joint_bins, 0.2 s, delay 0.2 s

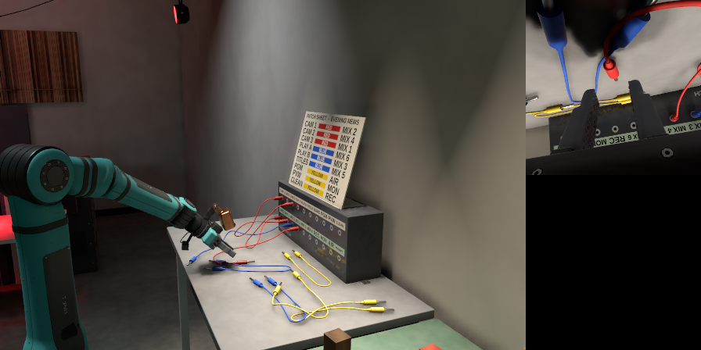R joints -57 -6 125 -56 41 87, 485 425 55, 72 10 -69, -13 99 0, 32. Camera 390 -941 604, 15 97 -20, 99 -15 -1

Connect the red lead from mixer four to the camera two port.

130 132 129 123 124 133 73
